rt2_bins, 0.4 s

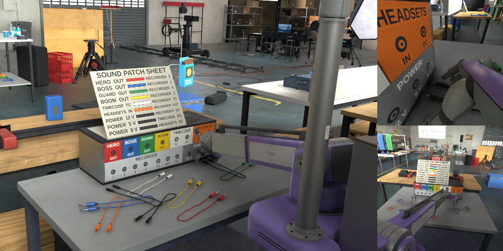R 915 -192 35, 62 8 -78, 13 -99 0, 57, tips 15 -6 122, 15 96 121, 6 36 87, -9 31 78, -18 32 70. Base. Camera -653 910 751, 81 -52 -28, -53 -85 4

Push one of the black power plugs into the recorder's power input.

0 131 128 122 126 151 129 163 128 139 118 128 119 116 128 128 128 128 128 128 128 128 128 128 128 128
